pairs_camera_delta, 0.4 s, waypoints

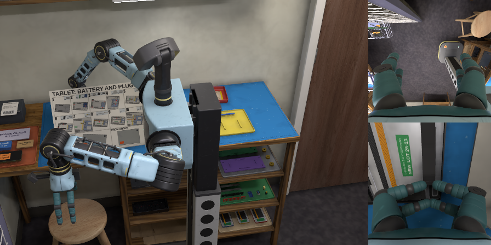R -490 -22 2355, 13 83 55, 17 52 -83, 8, tips 19 -12 109, 19 12 110, -19 6 107, -19 -5 107. L -343 237 1356, 0 81 59, -16 -58 80, 112, tips 19 66 131, 19 -66 131, -19 -66 131, -19 66 131. Base. Camera 2227, 1 -81 -59

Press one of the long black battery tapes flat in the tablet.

R: position x=+5 y=-10 z=-5 rotation rx=+0.5 ry=-0.5 rz=+0.7 grip=-8 thumb thumb_x=+0 thumb_y=+7 thumb_z=-5 index index_x=+0 index_y=-12 index_z=-9 middle middle_x=+0 middle_y=-7 middle_z=-5 ring ring_x=+0 ring_y=+7 ring_z=-5 | L: position x=+0 y=+0 z=+0 rotation rx=+0.0 ry=+0.0 rz=+0.1 | base forward=+0 left=+0 turn_left=+0.0
